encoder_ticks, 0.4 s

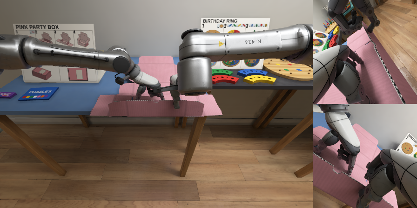R joints 96 54 -74 124 -123 87 -88, 553 -71 868, 19 0 -98, 98 1 19, 5, tips 15 20 122, 21 36 82, 7 47 81, -11 43 71. L joints 96 53 -89 110 111 -39 -16, 596 23 815, 1 -1 -100, -10 100 -1, 72, tips 9 10 132, 16 -109 135, 7 -47 81, -11 -43 72. Torso joints 500. Base. Head 0 41. Camera 137 0 1207, 75 0 -66, 0 -100 0
3139,2661,1203,3455,646,3033,1050,5,15,20,122,21,36,82,7,47,81,-11,43,71,3139,2657,1037,3303,3306,1600,1860,72,9,10,132,16,-109,135,7,-47,81,-11,-43,72,500,0,0,2048,2047,2518

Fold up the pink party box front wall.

3143,2651,1206,3504,648,3071,1100,3,15,22,122,21,36,82,7,47,80,-11,43,71,3132,2653,1033,3302,3304,1601,1857,58,10,6,133,18,-98,138,7,-47,81,-11,-43,72,500,0,0,2048,2048,2518
